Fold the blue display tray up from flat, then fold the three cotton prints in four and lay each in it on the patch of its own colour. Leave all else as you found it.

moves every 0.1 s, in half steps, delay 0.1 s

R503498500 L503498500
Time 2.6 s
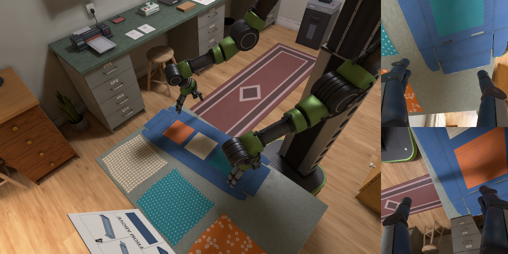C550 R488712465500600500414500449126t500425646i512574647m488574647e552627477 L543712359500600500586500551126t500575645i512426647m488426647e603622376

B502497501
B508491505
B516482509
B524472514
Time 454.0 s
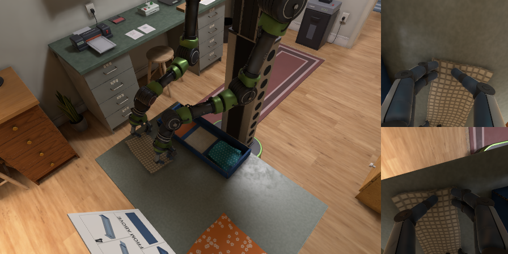C550 R424733436498600500582502557024t500479645i512520647m488520646e485673521 L457733394499600499428498431024t500521645i512480646m488480647e546673446

R501508504 L498508504
Rt500499501
Lt500501501
hold
R500508503500500497500m500500501
Rt500499500
Ri500501500
Rt500498500 L500508503
Rm500501500
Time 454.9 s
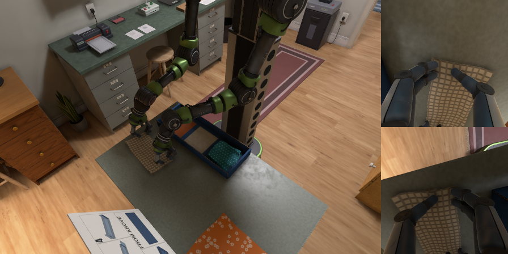C550 R424733436499600499582501557025t500479645i512520646m488520647e484673521 L457733394498600498428498431024t500521645i512480646m488480647e546673446

Rt500498501 L500508503500500500500t500502501
R500508506500500500500 L500508503498500501500
hold
Lm500499500
Lt500503500
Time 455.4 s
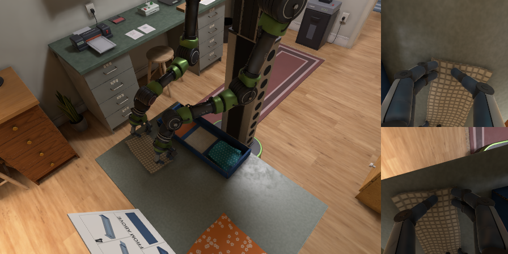C550 R424733436498600499582502557025t500479645i512521646m488520646e485673521 L457733394498600498428497431025t500521646i512479646m488479646e546673446

hold
hold
Rm500502501 L501506504
hold
Li500499501
L498506504
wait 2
R501508504500500500500 L500508503498500501500t500501501
Ri500500501 L500508503497500503500
Lt500500501
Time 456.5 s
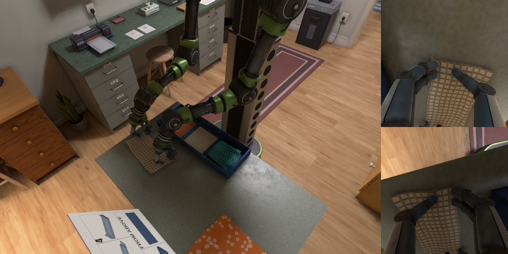C550 R424733436498600499582502557025t500479645i512521646m488520647e485673522 L456733394497600497428496431026t500522646i512480647m488479646e547673446

R498508504500500500500t500498501
Rm500502500 Lm500500501
R498508504
Ri500501500 Lt500500499
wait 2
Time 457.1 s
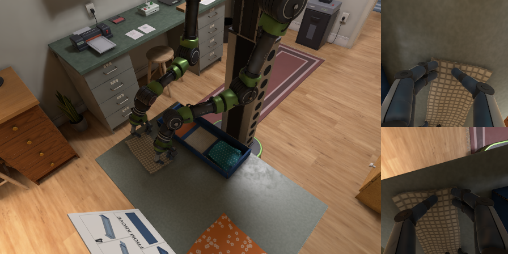C550 R424733436498600499582503557025t500479646i512520647m488521646e485674522 L456733394496600497428495431025t500522645i512479647m488479647e547673446

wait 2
Rt500505500i500495500m500496500 Lt500496500i500505500m500505500
L501508504502500499500
Rt500506500i500495500m500495500 Lt500496500i500505500m500505500
R501510504t500506500i500495500m500495500 Lt500495500i500505500m500505500
Rt500506500i500495500m500495500 L498508504i500505500m500505500
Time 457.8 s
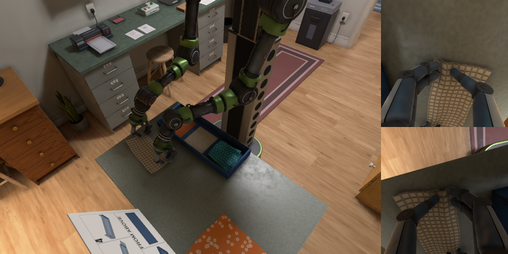C550 R423733436497600499582503557016t500483646i512516647m488517646e485674522 L457733394497600497428496431017t500518645i512484646m488484646e547673446

Rt500506500i500495500m500495500 Lt500495500m500505500
Rt500505500i500495500m500495500 Lt500495500i500504500m500504500
Rt500505500i500495500m500495500 L501510504i500504500m500504500
Rt500505500i500495500m500495500 L501510504t500496500i500504500m500504500
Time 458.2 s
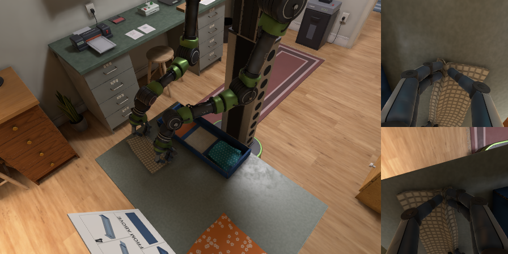C550 R424733436497600498582503557004t500490645i512510647m488511647e485674522 L456733394497600497428495431006t500513645i512489646m488490646e547673446

Rt500505500i500495500m500495500 Lt500495500i500504500m500505500
Rt500505500i500494500m500495500 Lt500499500i500505500m500505500
Rt500499500i500494500m500494500 Lt500501500i500505500m500505500
Ri500493499m500493499 Li500506500m500506500
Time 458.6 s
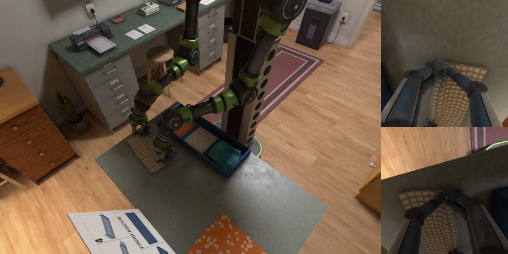C550 R424733436497600498582503557000t500493646i512507648m488508647e485673522 L456733394496600497428495431001t500511646i512492647m488494647e547673446

R500510506t500500499i500497499m500493499 Li500506500m500506500
Rt500506498i500495498m500497498 L500510503t500499499i500504499m500503499
Rt500510497i500494497m500495497 Lt500494498i500504498m500503498
Rt500511496i500492496m500494496 Lt500490497i500506497m500506497
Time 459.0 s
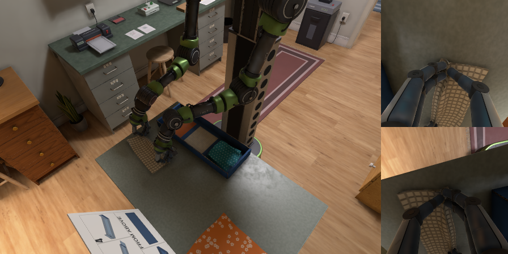C550 R424733436498600499582503557000t500491646i512505648m488505647e485674522 L457733394497600497428495431001t500514646i512495647m488497647e547673446

Lt500490497i500507497
Ri500492496 Lt500491497m500507497
hold
Li500506497
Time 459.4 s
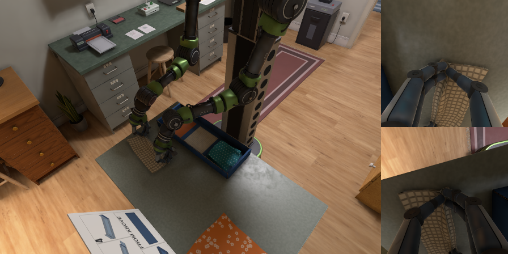C550 R424733436498600499582503557000t500492646i512505647m488506647e485674522 L456733394497600497428495431000t500511645i512496647m488497647e547673446

hold
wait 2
R500496506500500500500 L501496504
R501484504498500501500 L500484503
R498472501 L497472503499500498500
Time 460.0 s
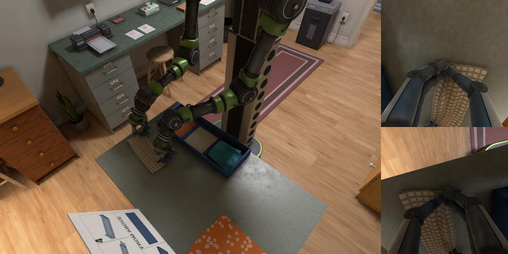C550 R424733436498600499582503557000t500493646i512505647m488506647e485674522 L457733394497600497428496431000t500510645i512496646m488497647e547673446

R496466501497500503500 L496464501
R493464498497498503500 L493462498498500501500
R488466495498498504500 L489464493497500503500
R484468490498498504500 L485466492
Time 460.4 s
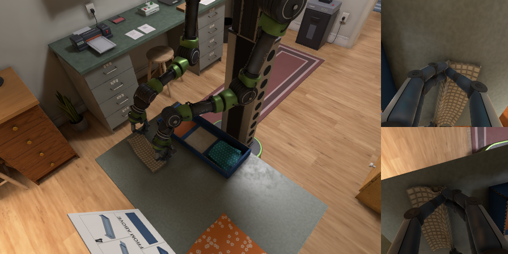C550 R423727435496600497582505557000t500493646i512505647m488505647e485674522 L456727394496600496428495431000t500510645i512497646m488497647e546673446

R482470489498500504500 L484468490497498503500
R482468489497500503500 L482468489497498503500
R482468489497500503500 L482468489497498503500
R482468489497498503500 L484468490497500503500
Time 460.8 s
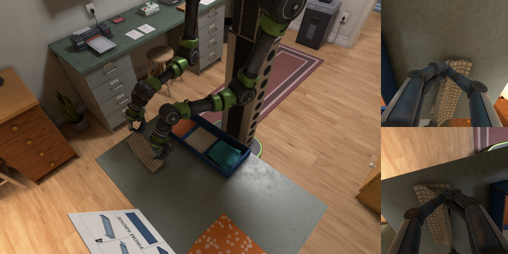C550 R420721433494600496582508557000t500493646i512505647m488505647e484673521 L453721391495600495428492431000t500510645i512497646m488497647e544672445

R482470491498498504500 L485470492497500503500
R486478493 L489480493497500503500
R492488496498500501500
R496496501
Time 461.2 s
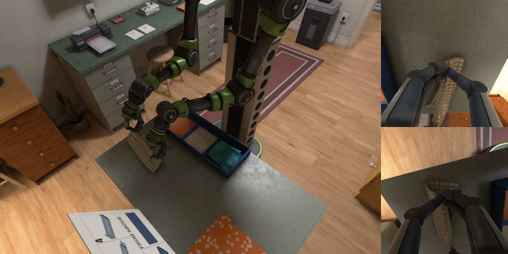C550 R418717431492600495581509558000t500493646i512505647m488505647e483673519 L451717390493600493429491431000t500510645i512497646m488497647e543672444

hold
L498500504
hold
hold
hold
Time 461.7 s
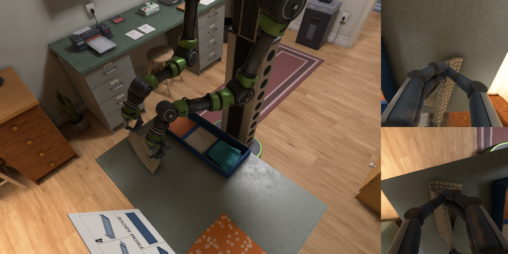C550 R418717431492600494581510557000t500493646i512505647m488505647e483673519 L451717390493600493429490431000t500510645i512497646m488497647e543672444

hold
hold
L500502503
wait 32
R504510507 L504510507
R509516511 L509520511502500499500
R513524515 L513530515
R514524514 L514532517503500497500
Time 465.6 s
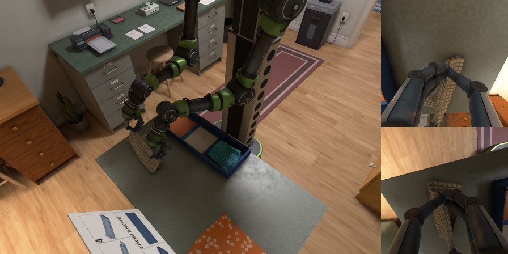C550 R419719432492600494581510557000t500493646i512505647m488505647e484673520 L452719390493600494429491431000t500510645i512497646m488497647e544672445

R516526515502500499500 L514534517
R514526514 L513534515502500496500
R512526514 L512534514502502496500
R510524512500502497500 L512534514503502497500
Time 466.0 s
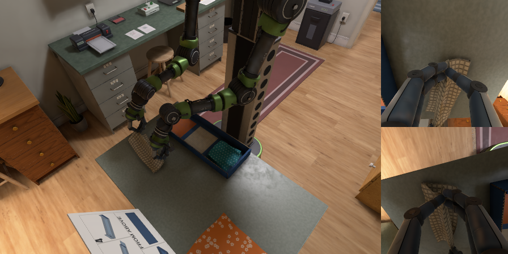C550 R421722434492600495581509557000t500493646i512505647m488505647e485674522 L454724393495600495428493431000t500510645i512497646m488497647e546673446

R510524512 L510534512503502497500
R510524512 L510536512505500496500
R509524511502500499500 L510536512
R508522509502500499500 L509536511505500496500
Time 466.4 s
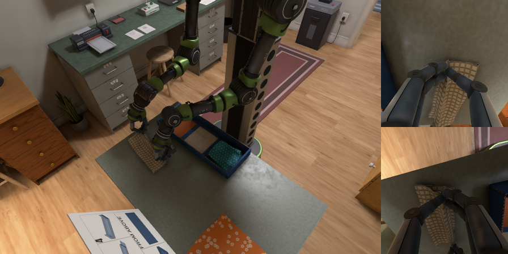C550 R423726435494600496582508557000t500493646i512505647m488505647e486674524 L456730394497600497428496431000t500510645i512497646m488497647e547673446

R506516508 L505526509
hold
L501508504
hold
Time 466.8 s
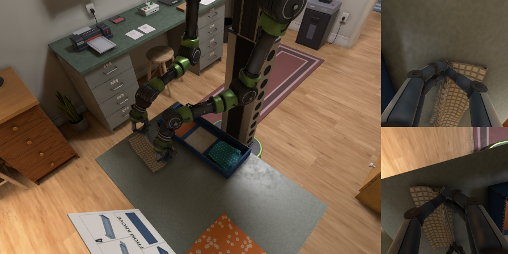C550 R424728436494600496582507557000t500493646i512505647m488505647e487674524 L457732395498600498428497431000t500510645i512497646m488497647e547673446

hold
Lt500495498i500504499m500504498
L500502503t500499499i500498500m500498499
Lt500504500i500491500m500491500
Lt500506500i500489500m500489500
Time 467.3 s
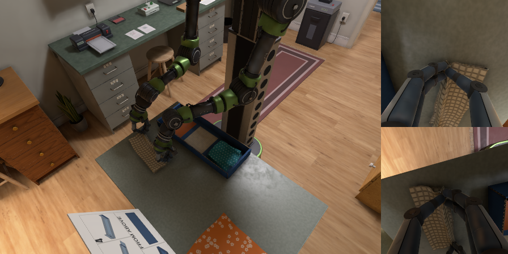C550 R424728436494600496582507557000t500493646i512505647m488505647e487674524 L457733395498600498428497431000t500510645i512494646m488495646e547673446

Lt500507501i500490500m500490500
Lt500504501i500495501
Lm500498500
hold
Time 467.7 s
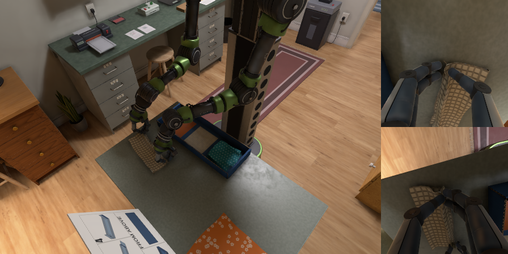C550 R424728436494600496582507557000t500493646i512505647m488505647e487674524 L457733395498600498428497431014t500516646i512485647m488486646e547673446

hold
hold
hold
Lt500499500
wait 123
L498500501499500498500t500495500i500506500m500504501
L498498501
Lt500495500i500506500m500505500
Lt500495500i500506500m500506500
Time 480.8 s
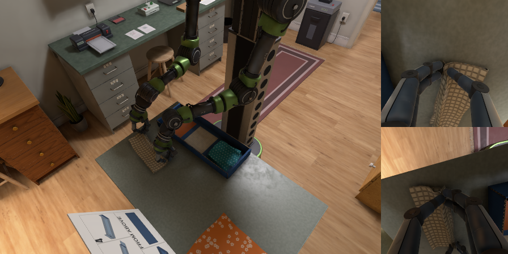C550 R424728436494600496582507557000t500493646i512505647m488505647e487674524 L457732395498600498428497431004t500511646i512491647m488489647e547673446

L498500504t500495500i500506500m500506500
Lt500494500i500506500m500506500
Lt500494499i500507499m500507499
Lt500495499i500504499m500505499
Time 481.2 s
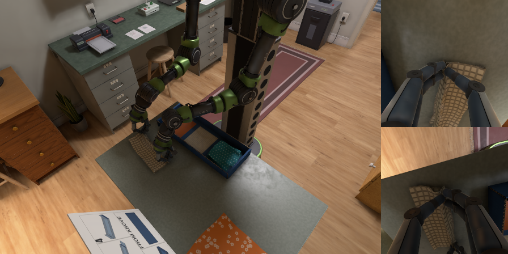C550 R424728436494600496582507557000t500493646i512505647m488505647e487674524 L457732395498600498428497431000t500508647i512494648m488493648e547673446

Lt500493497i500507497m500506497
Lt500490495i500509496m500509496
Lt500489495i500510496
Lt500489495m500509496
Li500510496
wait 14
R496496501 L497490500
R492492499 L496476498498500501500
R490486498 L492466496497500503500
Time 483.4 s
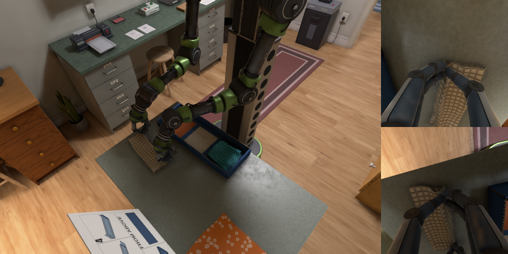C550 R424727435494600496582507557000t500493646i512505647m488505647e486674524 L457731394498600498428497431000t500507647i512495648m488494648e547673446

R490484498 L492464496497500505500
R489480496 L490464495495500504500
R486478493500498500500 L489464493495498504500
R484476490 L485466492
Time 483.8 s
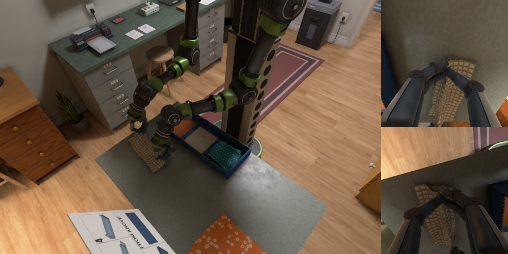C550 R422724434494600496582508557000t500493646i512505647m488505647e485674522 L455725393496600495428494431000t500507647i512495648m488494648e546673446

R481474490498498501500 L482468489497500503500
R480472488 L481470487
R480470488497500503500 L480470486497500503500
R480470488 L480468488
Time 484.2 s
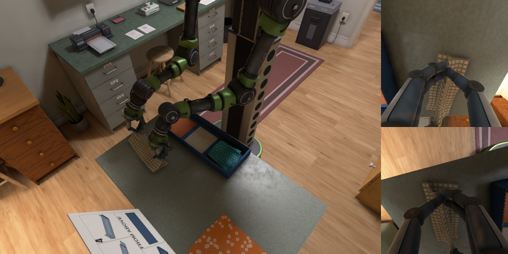C550 R419719432493600495581509557000t500493646i512505647m488505647e483673520 L452719391494600494428492431000t500507647i512495648m488494648e544672445

R482472489497500503500 L482470489497498503500
R485478492 L486478493
R492488496
hold
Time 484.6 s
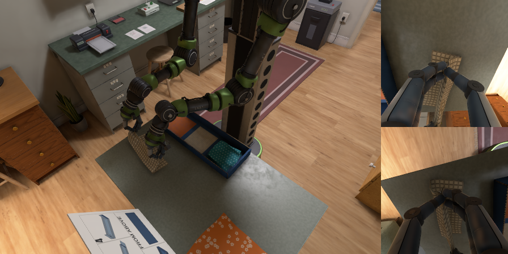C550 R417715430492599494581510557000t500493646i512505647m488505647e482672518 L450715389493600493429490430000t500507647i512495648m488494648e542671444

hold
hold
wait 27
R492486496 L492486496498500501500
R484470490500498503500 L485470489
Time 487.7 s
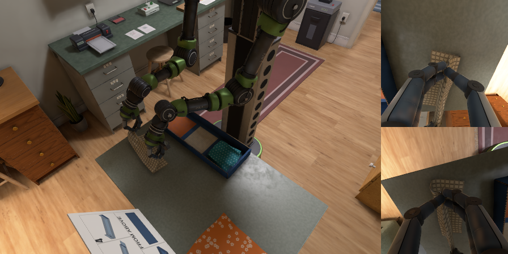C550 R417715430492599494581510557000t500493646i512505647m488505647e482672518 L450715389493599493429490430000t500507647i512495648m488494648e542671444

R476456484498498504500 L477458483497500503500
R474452482 L476454481497500503500
R474452482497500503500 L474452482497500503500
R476452481497500503500 L474452482498500504500
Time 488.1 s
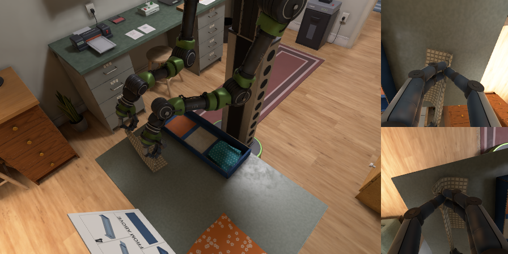C550 R413708427490599493581512558000t500493646i512505647m488505647e479671514 L446708385491599491429488431000t500507647i512495648m488494648e538670442

R476450481495498504500 L474450482498500504500
R474452482498498504500 L474450482495500504500
R473452481498498504500 L476452481495500504500
R473452481498500504500 L474452482
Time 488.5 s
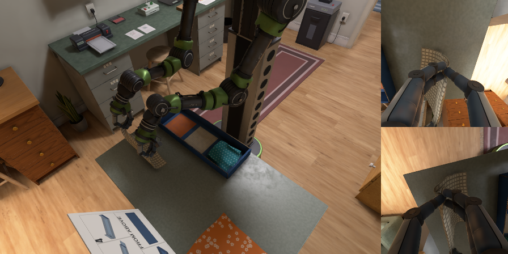C550 R408699423488599491580515558000t500493646i512505647m488505647e476669511 L442699382489599489429485431000t500507647i512496648m488494648e534668440

R472452479497500503500 L473454481497498503500
R472454479497500503500 L473452481497498503500
R470454481497498503500 L473454481497498503500
R470454481498498504500 L473454481497498503500
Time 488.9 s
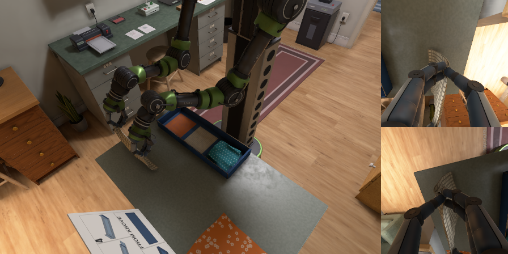C550 R405692419486599490580517558000t500493646i512505647m488505647e472666506 L438692379488598488430483430000t500507647i512496648m488494648e529665437

R470454481497498505500 L472454479497500503500
R472454479 L472452479495500504500
R472454479497500503500 L472454479
R473456481497500503500 L473456481497498503500
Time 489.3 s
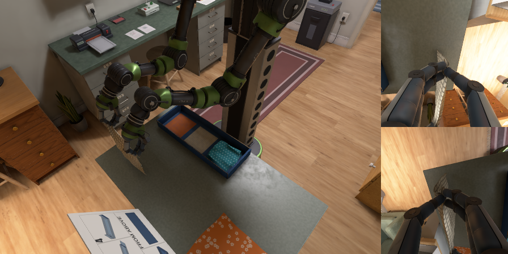C550 R400684415484598489579520558000t500493646i512505647m488505647e468663502 L434684375486598486431480431000t500507647i512496648m488494648e524662435

R480468486 L481468487
hold
L497494500498500501500
hold
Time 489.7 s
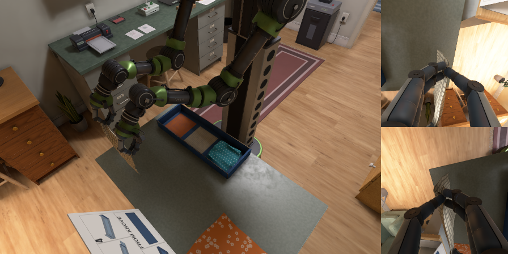C550 R397680413483598488579521558000t500493646i512505647m488505647e466661499 L431680373485598485431479430000t500507647i512496648m488494648e521660433

L500500503
hold
hold
R498502504
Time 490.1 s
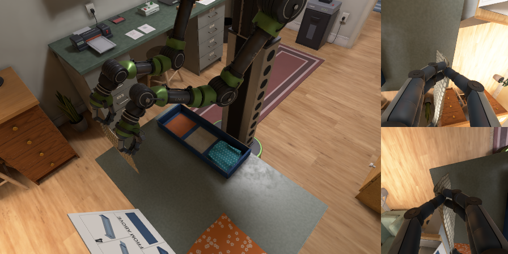C550 R397680413483598488579521558000t500493646i512505647m488505647e466661499 L431680373485598485431479430000t500507647i512496648m488494648e521660433

hold
hold
hold
hold
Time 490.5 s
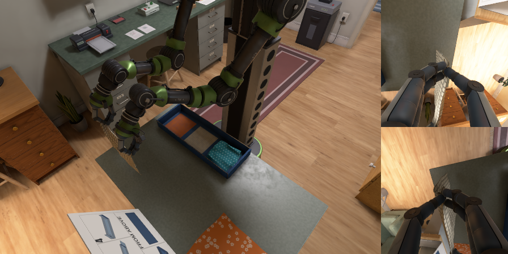C550 R397680413483598488579521558000t500493646i512505647m488505647e466661499 L431680373485598485431479431000t500507647i512496648m488494648e521660433

hold
hold
hold
hold
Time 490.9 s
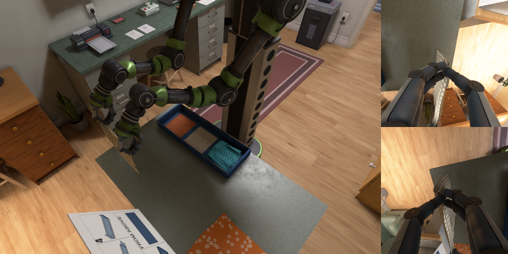C550 R397680413483598488579521558000t500493646i512505647m488505647e466661499 L431680373485598485431479430000t500507647i512496648m488494648e521660433

hold
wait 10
R509510513 L509510513
R519518523 L519520523
R530526532 L530526532
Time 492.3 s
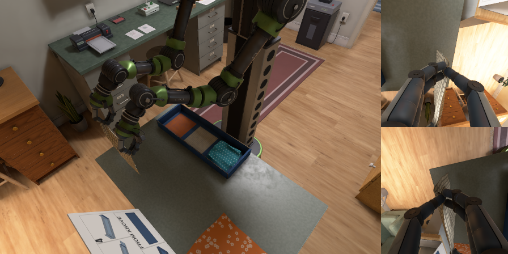C550 R398681414483598488579521558000t500493646i512505647m488505647e467662501 L432681373485598485431479430000t500507647i512496648m488494648e523661434

R534528534 L534528534500500497500
R535530536 L535528536
R534528534 L534528534
R534528534 L534530534
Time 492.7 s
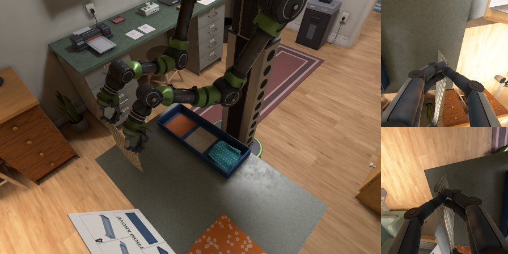C550 R404685418483598487579521558000t500493646i512505647m488505647e472666506 L438685378486598485431479431000t500507647i512496648m488494648e528665438

R535528536 L534528534
R535528536 L535528536
R535528536 L537528534
R534530534 L534528534
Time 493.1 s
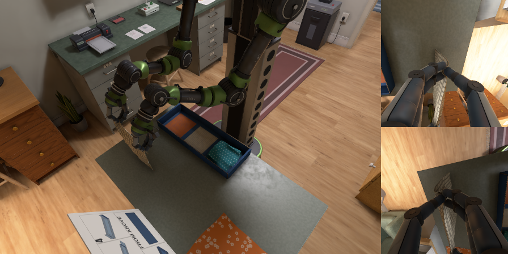C550 R409689423483598487579521558000t500493646i512505647m488505647e477670512 L443689383486598485431479430000t500507647i512496648m488494648e535669441

R534534534 L533532532
R533534532 L533534532
R532534531 L532534531
R532534531 L533534532
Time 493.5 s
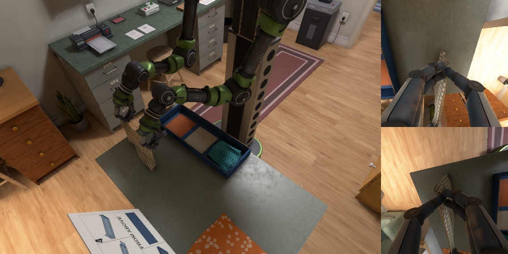C550 R415694428483598488579521558000t500493646i512505647m488505647e482672518 L449694388486598485431479430000t500507647i512496648m488494648e542671445

R532536531 L534534531
R533536532 L533534530
R533536532 L532536531
R533534532 L532536531
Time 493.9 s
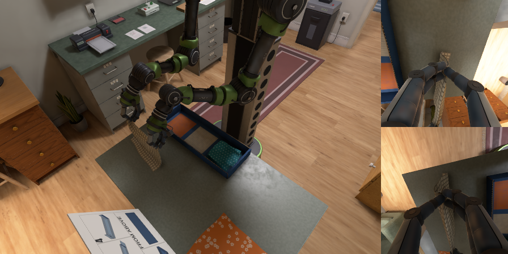C550 R420699433483598488579521558000t500493646i512505647m488505647e487674524 L454699392486598485431479430000t500507647i512496648m488494648e549674448

R532534531502500499500 L532536531
R532536531 L532536531502500499500
R530536532 L532536531
R530536532500500497500 L532534531503500497500
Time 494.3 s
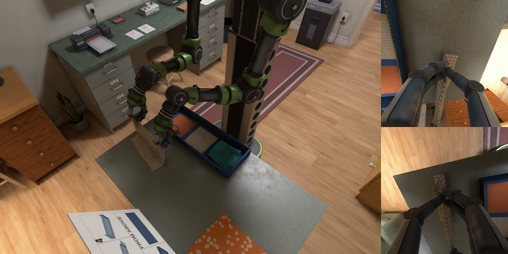C550 R426705437483598488579520558000t500493646i512505647m488505647e491675530 L459705397486598485431480430000t500507647i512496648m488494648e555675451

R532536531502498496500 L532536531
R532536531 L532536531
R532538531 L532536531502500499500
R532536531502500499500 L532536531503500497500
